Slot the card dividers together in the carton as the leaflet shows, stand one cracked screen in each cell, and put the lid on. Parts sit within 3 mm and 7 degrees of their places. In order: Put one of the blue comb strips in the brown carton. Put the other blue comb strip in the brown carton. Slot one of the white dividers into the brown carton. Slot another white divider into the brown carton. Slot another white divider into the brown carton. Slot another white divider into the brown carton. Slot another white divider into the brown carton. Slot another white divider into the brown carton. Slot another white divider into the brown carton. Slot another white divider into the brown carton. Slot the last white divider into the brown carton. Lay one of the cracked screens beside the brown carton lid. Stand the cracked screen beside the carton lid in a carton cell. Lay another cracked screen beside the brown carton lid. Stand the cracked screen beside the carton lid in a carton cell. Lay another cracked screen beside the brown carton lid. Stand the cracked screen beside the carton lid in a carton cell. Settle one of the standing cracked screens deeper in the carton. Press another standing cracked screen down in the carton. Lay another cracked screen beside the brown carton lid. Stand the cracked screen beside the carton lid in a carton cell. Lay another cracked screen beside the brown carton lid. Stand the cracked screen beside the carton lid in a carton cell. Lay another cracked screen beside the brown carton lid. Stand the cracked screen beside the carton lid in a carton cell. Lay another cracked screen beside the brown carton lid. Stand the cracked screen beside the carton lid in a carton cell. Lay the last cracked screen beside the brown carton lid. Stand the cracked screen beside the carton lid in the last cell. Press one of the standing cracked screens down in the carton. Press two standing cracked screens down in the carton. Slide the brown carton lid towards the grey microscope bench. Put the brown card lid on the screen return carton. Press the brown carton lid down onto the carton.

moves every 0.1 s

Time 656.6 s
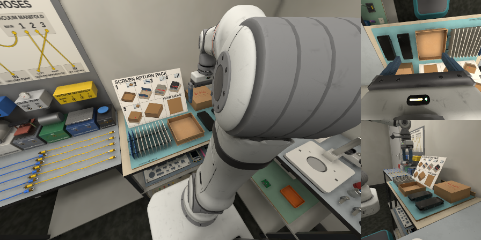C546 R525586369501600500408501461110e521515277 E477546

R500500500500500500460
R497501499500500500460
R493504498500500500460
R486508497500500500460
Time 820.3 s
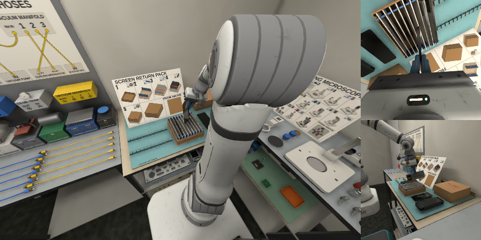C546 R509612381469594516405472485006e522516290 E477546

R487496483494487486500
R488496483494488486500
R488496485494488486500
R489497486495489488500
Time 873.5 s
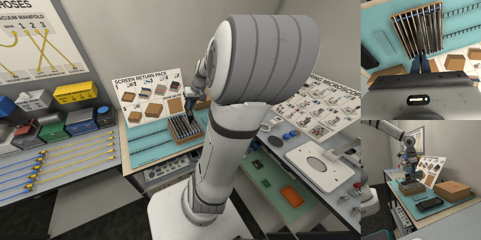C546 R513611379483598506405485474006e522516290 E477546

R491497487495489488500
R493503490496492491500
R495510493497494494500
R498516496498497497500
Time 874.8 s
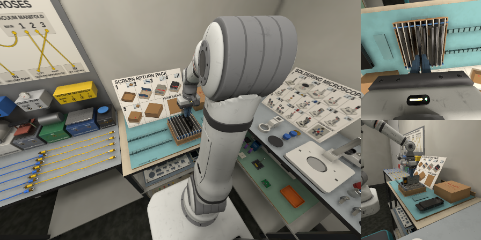C546 R509620374497600499408497462006e520516295 E477546

R501507502
R500508500
R500512500
R500516500
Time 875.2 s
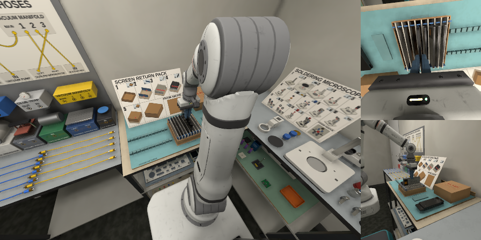C546 R510624375497600499408497462006e519517297 E477546

R500518500
R500516500
R500512500
R500509500
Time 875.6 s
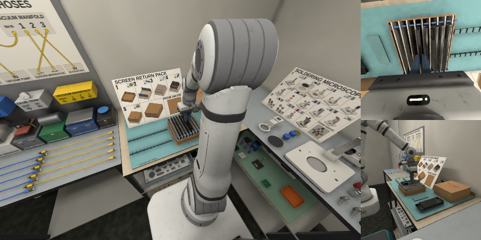C546 R510631375497600498408497462006e519518301 E477546

R500507500
R500507500
R500507500
R500506500
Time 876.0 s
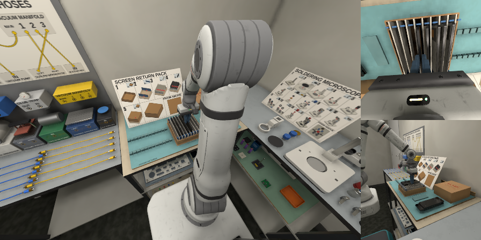C546 R510634375497600499408497462006e519518303 E477546

R500504500
hold
hold
R500500500500499499514
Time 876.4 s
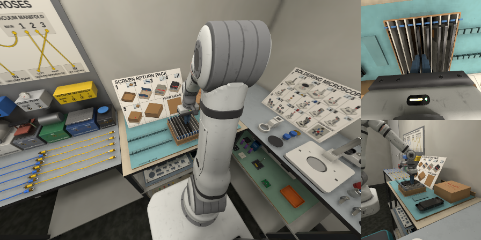C546 R510635375497600499408497462006e519518304 E477546

R500500500500499499503
hold
hold
R500500500500501500494
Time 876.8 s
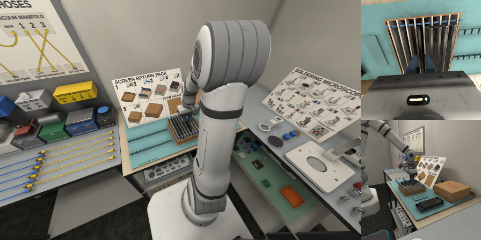C546 R510635375498600499408498461020e519518304 E477546

hold
R500500499500500500495
R500500499500500500495
R500500500
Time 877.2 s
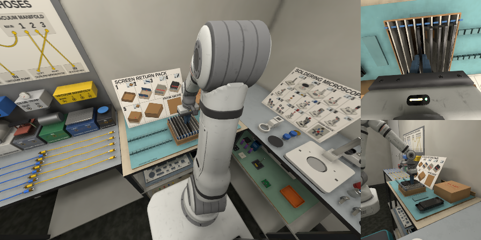C546 R510635375498600499408498461008e519518304 E477546

hold
hold
hold
R501496500
R501493500
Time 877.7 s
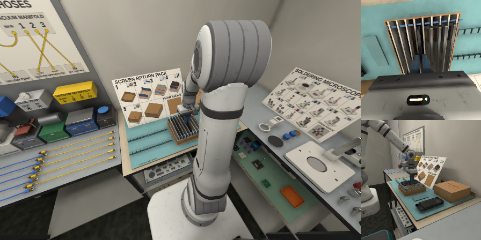C546 R510635375498600499408498462008e519518303 E477546

R501490500
R500490500
R500489500
R501489500
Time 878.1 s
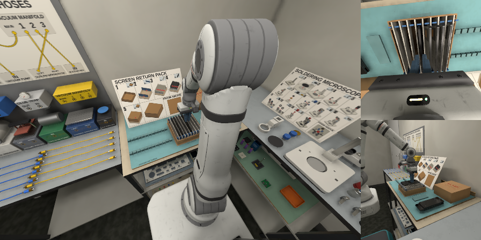C546 R510630375498600499408498462008e519518301 E477546

R506487502
R512487506
R524491511
R535497516
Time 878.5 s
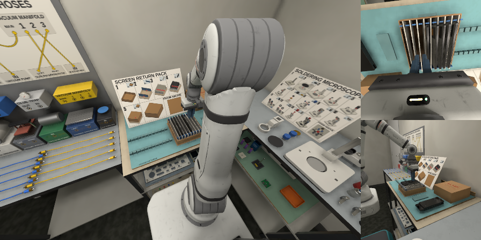C546 R515626377498600499408498462008e520517300 E477546

R546501520
R551501522500499499540
R553501524500500499540
R553502525500500499540
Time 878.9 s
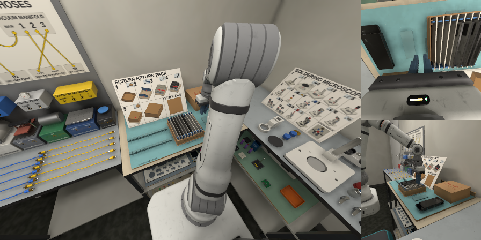C546 R535626386498600499408498461012e526520308 E477546

R554502525501500499540
R554501524501500498540
R553501523501500498540
R550502523500500498539
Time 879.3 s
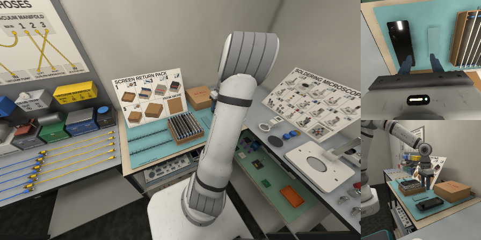C546 R557627396499600499408499461048e534524318 E477546

R542505519
R531509514
R518517508501500499500
R508523504
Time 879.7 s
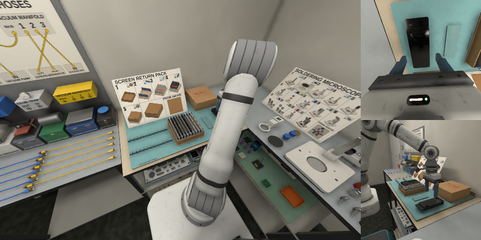C546 R570630402500600499408500461078e540529326 E477546

R502525501
R500524500
R500520500
R500516499
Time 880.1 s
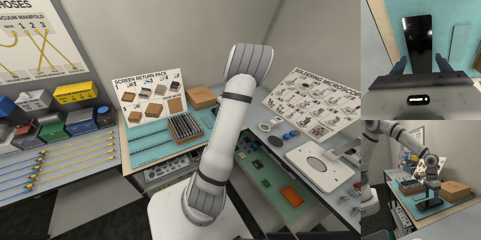C546 R571641402500600500408500461078e542532330 E477546

R500512499
R500509500
R500505500
R500502500
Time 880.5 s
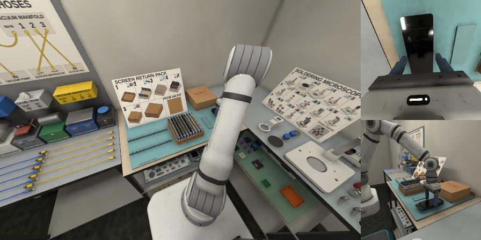C546 R571644402500600500408500461078e543533331 E477546

hold
hold
R500500500500500500494
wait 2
R500500500500500500494
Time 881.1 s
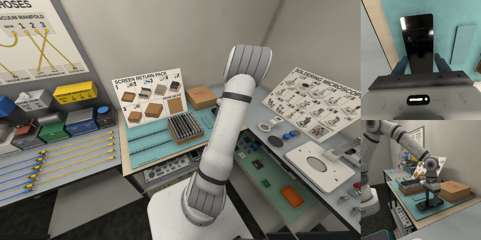C546 R571644402500600500408500461072e543533331 E477546

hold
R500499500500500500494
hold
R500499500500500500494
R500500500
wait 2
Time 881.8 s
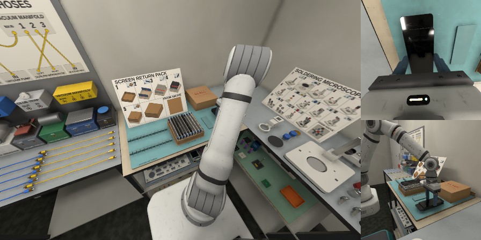C546 R571644402500600500408500461067e543533332 E477546

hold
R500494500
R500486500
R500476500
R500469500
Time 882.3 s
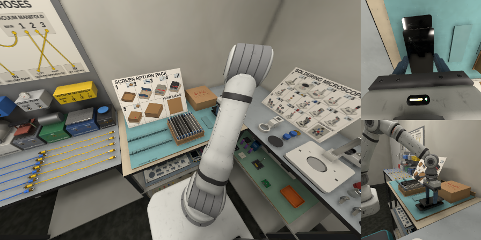C546 R571639402501600500408500461067e542532329 E477546

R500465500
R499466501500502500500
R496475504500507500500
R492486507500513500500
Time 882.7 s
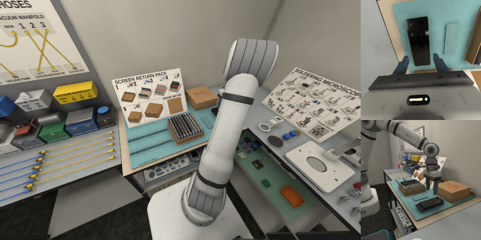C546 R570627403501600500407501463065e540529325 E477546

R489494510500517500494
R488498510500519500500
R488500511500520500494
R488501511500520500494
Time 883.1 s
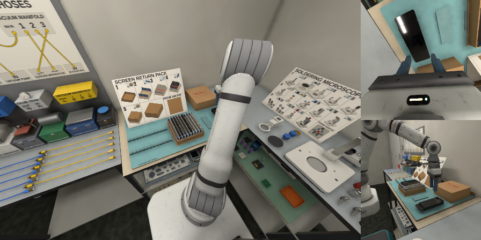C546 R566625406501600500401501487053e538529327 E477546

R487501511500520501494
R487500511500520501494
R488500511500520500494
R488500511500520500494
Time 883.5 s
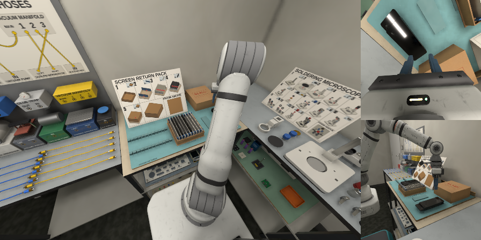C546 R561625411500600500401500516041e536531330 E477546

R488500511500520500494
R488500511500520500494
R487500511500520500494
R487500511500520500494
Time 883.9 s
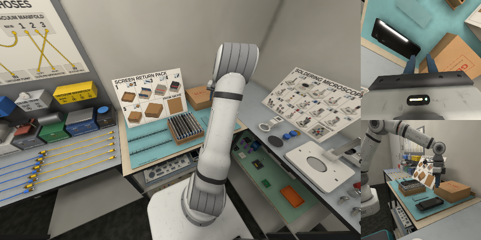C546 R555625416500600499411501547029e535532333 E477546

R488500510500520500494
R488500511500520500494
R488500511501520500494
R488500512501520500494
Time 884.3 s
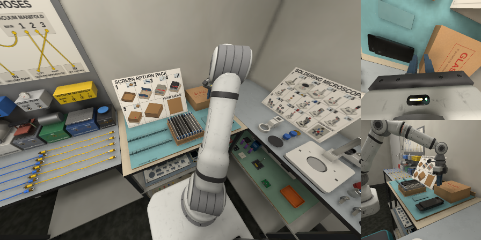C546 R550625420500600499426501567017e533534336 E477546

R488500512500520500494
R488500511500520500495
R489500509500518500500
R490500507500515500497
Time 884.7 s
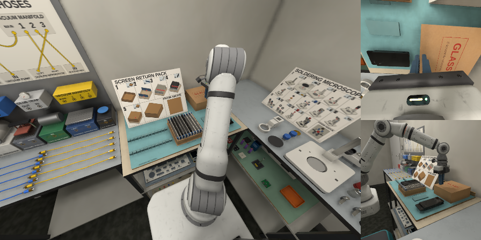C546 R545625425500600499448501585007e531536339 E477546

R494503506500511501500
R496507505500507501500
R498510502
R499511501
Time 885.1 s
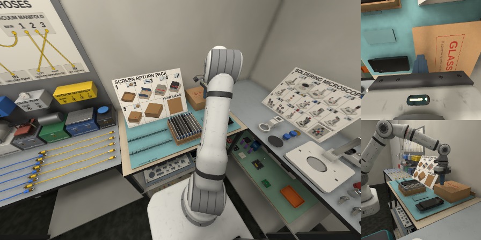C546 R542627427500600499461501592000e531538341 E477546

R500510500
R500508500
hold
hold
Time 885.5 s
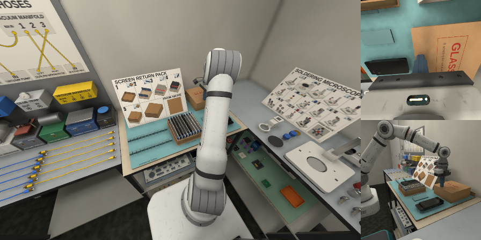C546 R542631427499600499461501592000e531539342 E477546

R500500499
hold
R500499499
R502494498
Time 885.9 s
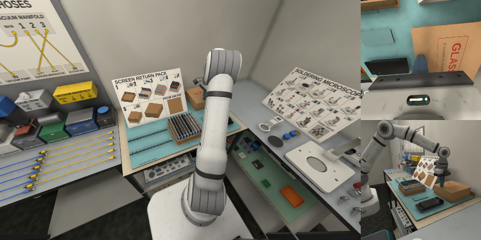C546 R542631427499600499461501592000e531539342 E477546

R505490496
R507489494501497500500
R508491493501492500540
R509495492500487500540
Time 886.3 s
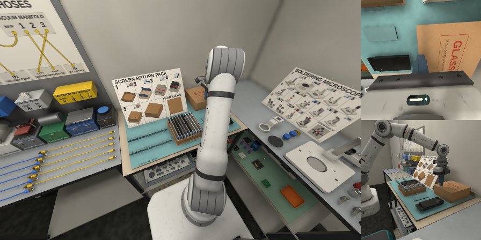C546 R545627425500600500456500590000e531536339 E477546

R510499492499484500540
R510501491500482499540
R511500490500481499540
R511500489500481500540
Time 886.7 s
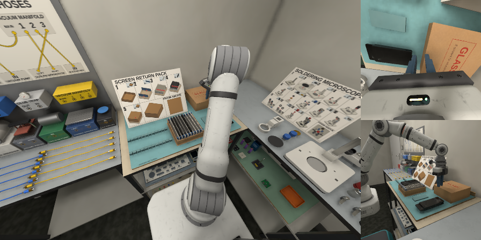C546 R549627421500600500435500576026e533535337 E477546

R512501490500481500540
R511501491500480500540
R511500491500480500534
R511500490500480500500
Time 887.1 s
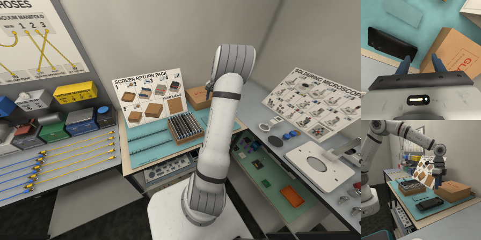C546 R554627417500600500417500555062e535533334 E477546

R511500489500481500500
R511500490500481500500
R511501491499481500500
R511501490499480500500
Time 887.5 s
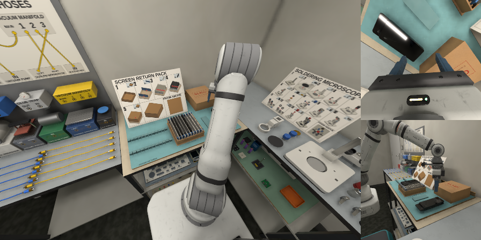C546 R558628414500600500406500533078e536532332 E477546

R511500490500480500500
R511500490501481500500
R511501490500481500500
R511501490500480499500
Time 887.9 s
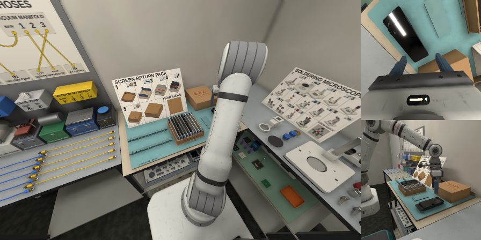C546 R563628409500600500400500502078e538531329 E477546

R512500491500480499500
R511500490500481500500
R510501491500482500500
R509504492500484500500
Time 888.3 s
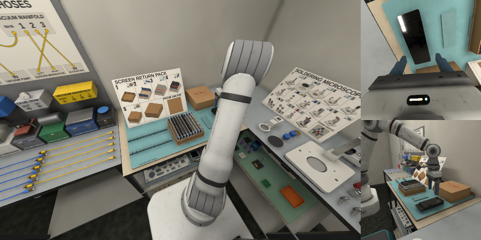C546 R568628405500600500403500475078e539530327 E477546

R508507493500486500500
R506514495499491500500
R504521497499496500500
R502525498500499500500
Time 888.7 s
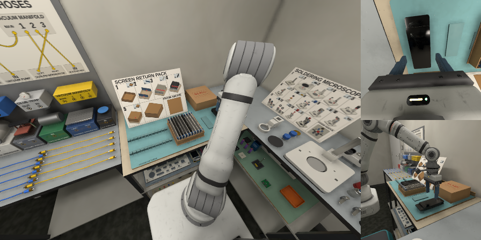C546 R570632403500600500408500462078e541531328 E477546

R501524498
R500519498
R500515500
R500511500
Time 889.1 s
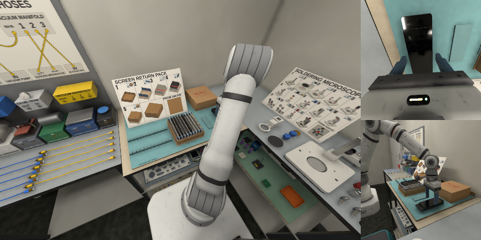C546 R571642403500600500408500461078e542533331 E477546

R500509500
R500506500
hold
hold
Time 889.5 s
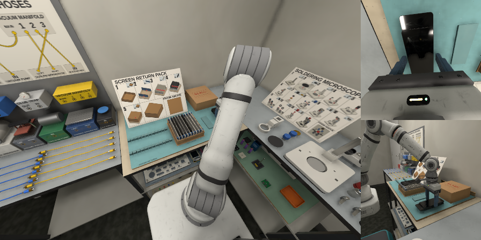C546 R571645403500600500408500461078e543534332 E477546

hold
hold
R500499500500500500494
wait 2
R500500500500500500494
